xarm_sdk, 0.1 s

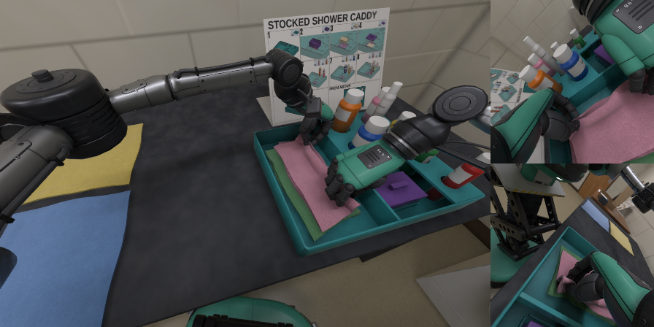R 389 -178 38, 0 0 -100, -35 94 0, 1, tips 14 39 125, 21 56 126, 4 54 126, -13 48 122, -27 50 109. L 553 -124 54, 0 0 -100, -35 94 0, 3, tips 16 -39 124, 22 -57 125, 4 -57 126, -12 -50 122, -28 -53 109. Base. Head 6 37. Camera 180 9 388, 64 8 -77, 10 -100 -2
right.set_servo_cartesian([389.0, -177.5, 37.7, -179.9, 0.1, -159.6])
right.set_gripper_position(12)
right.move_thumb(13.6, 38.5, 124.9)
right.move_index(21.0, 55.7, 125.9)
right.move_middle(3.7, 54.1, 126.1)
right.move_ring(-12.9, 48.1, 121.7)
right.move_little(-27.4, 49.7, 109.3)
left.set_servo_cartesian([553.0, -124.1, 54.0, 179.9, 0.1, -159.7])
left.set_gripper_position(27)
left.move_thumb(16.1, -38.6, 123.6)
left.move_index(21.8, -56.7, 125.3)
left.move_middle(3.7, -56.8, 125.6)
left.move_ring(-12.4, -50.5, 122.1)
left.move_little(-27.8, -52.7, 109.4)
base.move(0.0, 0.0, 0.0)
head.move(5.7, 37.3)

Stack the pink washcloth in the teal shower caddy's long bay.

right.set_servo_cartesian([388.9, -177.8, 37.3, -179.9, 0.1, -159.6])
right.set_gripper_position(0)
right.move_thumb(16.6, 58.4, 117.6)
right.move_index(20.1, 44.4, 121.6)
right.move_middle(4.4, 46.6, 122.7)
right.move_ring(-12.5, 47.9, 121.8)
right.move_little(-27.3, 49.6, 109.3)
left.set_servo_cartesian([552.4, -123.3, 42.3, 179.9, 0.1, -159.7])
left.set_gripper_position(0)
left.move_thumb(16.8, -53.1, 118.2)
left.move_index(20.2, -47.5, 122.2)
left.move_middle(4.2, -51.9, 123.0)
left.move_ring(-12.4, -50.4, 122.1)
base.move(0.2, 0.1, 0.0)
head.move(5.6, 37.3)
